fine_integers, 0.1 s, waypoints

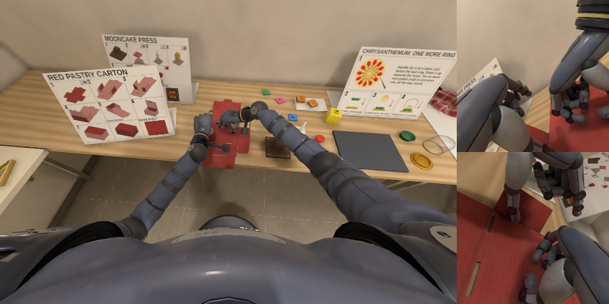R 594 15 2, 7 17 -98, 36 91 18, 11, tips 18 27 104, 18 63 108, 6 44 74, -10 40 66, -21 39 60. L 586 84 65, 66 -4 -75, -74 5 -67, 60, tips 15 4 124, 15 -98 126, 6 -44 74, -10 -40 66, -22 -39 60. Base. Camera 115 1 614, 50 0 -87, 0 -100 0
59416,1510,199,5789,30333,2785,1089,1806,2740,10385,1791,6299,10785,639,4360,7400,-994,4038,6610,-2094,3903,5967,58583,8403,6527,-17458,18605,-7079,6001,1500,402,12419,1494,-9824,12570,607,-4375,7413,-988,-4034,6610,-2172,-3909,5999,0,0,0

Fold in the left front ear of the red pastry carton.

59202,1233,-923,5709,30393,2915,1626,1915,2200,10485,1784,6334,10731,636,4361,7411,-1000,4053,6621,-2063,3906,5980,58646,8354,6419,-17447,18623,-7060,5915,1364,454,12376,1498,-9818,12572,587,-4398,7426,-1026,-4006,6630,-2156,-3910,6011,-2,0,1
